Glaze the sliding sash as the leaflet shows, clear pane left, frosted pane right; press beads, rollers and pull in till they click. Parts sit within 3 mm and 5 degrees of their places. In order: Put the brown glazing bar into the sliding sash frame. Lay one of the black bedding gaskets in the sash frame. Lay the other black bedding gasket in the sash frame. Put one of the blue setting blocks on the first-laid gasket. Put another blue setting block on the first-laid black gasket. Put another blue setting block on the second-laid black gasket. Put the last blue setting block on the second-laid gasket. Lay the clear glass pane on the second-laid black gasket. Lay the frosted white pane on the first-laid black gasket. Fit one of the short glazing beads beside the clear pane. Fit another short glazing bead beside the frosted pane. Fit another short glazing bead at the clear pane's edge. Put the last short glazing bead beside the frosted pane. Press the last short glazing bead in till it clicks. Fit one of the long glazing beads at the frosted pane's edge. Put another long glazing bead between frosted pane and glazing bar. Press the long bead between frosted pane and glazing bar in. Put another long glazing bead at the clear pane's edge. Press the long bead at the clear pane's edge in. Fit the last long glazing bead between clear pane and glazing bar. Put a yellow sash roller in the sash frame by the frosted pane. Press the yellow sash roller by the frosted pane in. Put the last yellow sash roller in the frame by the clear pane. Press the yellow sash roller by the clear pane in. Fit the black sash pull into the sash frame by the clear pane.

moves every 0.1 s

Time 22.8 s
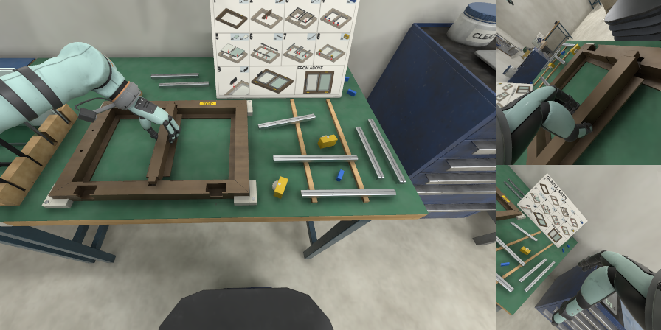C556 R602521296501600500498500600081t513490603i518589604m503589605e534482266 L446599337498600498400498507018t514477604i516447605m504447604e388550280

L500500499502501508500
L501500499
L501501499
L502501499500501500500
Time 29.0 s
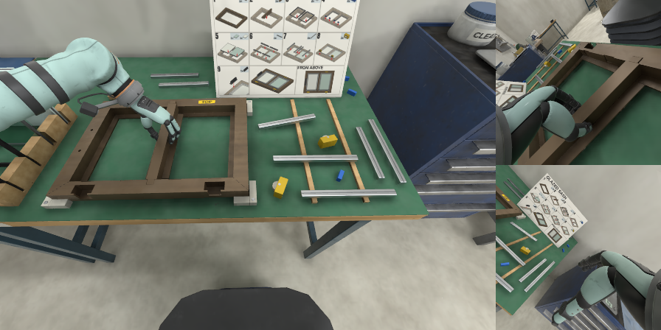C556 R602520296501600500498500600081t513490603i518589604m503589605e534481266 L446599336495600492401496509018t515476604i517445605m503446604e390549282

L501496498501500496500
L500497497500500496500
L500497497500500496500
L499497498500500497500
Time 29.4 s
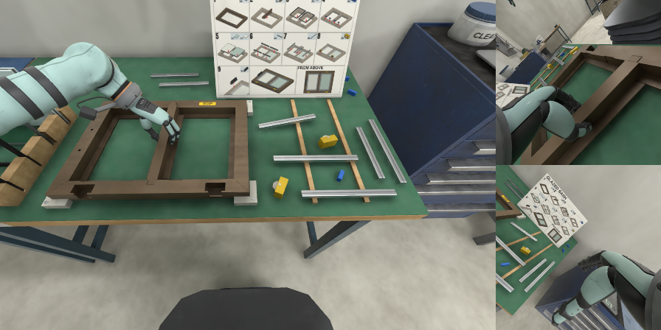C556 R602520296501600500498500600081t513490603i518589604m503589605e534481266 L446600336500600493400501509018t515476604i517445605m503446604e389551281

L498497499500500498500
L499498499500500498500
L500499499500500498500t502477492i500519493m501510496
L500499499
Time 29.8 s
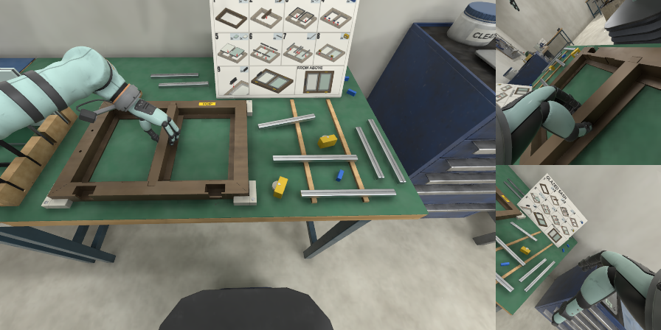C556 R602521296501600500498500600081t513490603i518589604m503589605e534481266 L445600336504600493401505509018t515476604i517445605m503446605e389553281

hold
hold
L500494498
L500489498
